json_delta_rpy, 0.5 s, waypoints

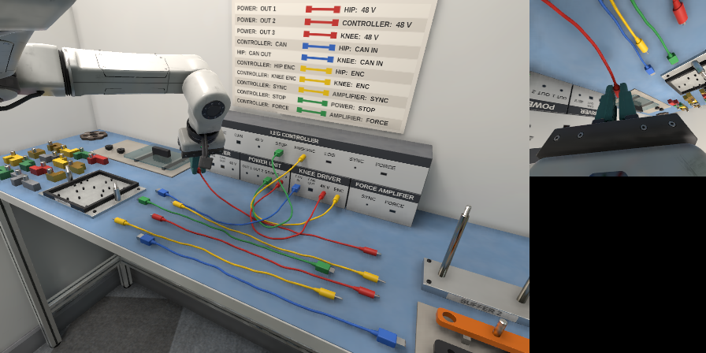R 755 250 96, 31 40 -86, -79 61 0, 11. Base. Camera 218 -197 407, 81 39 -44, 46 -89 4

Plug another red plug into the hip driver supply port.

{"arm": {"position": {"x": 66.5, "y": -1.7, "z": -39.6}, "rotation": {"roll": -0.4, "pitch": -0.2, "yaw": -32.1}, "grip": 0.00}}
